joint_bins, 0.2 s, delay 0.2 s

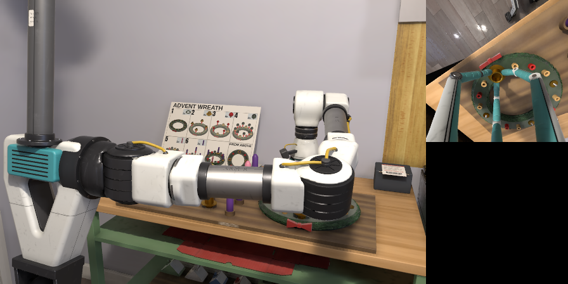R joints 95 85 -70 95 -90 106 161, 465 -502 921, 0 0 -100, 88 48 0, 25, tips 0 -20 200, 16 10 200, -16 8 200. Torso joints 227. Base. Camera -540 -656 1371, 89 38 -25, 39 -92 -1

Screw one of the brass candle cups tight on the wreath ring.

124 128 132 128 128 128 44 46 128 126 128 129 129 128 126 129 128 128 128 128 128
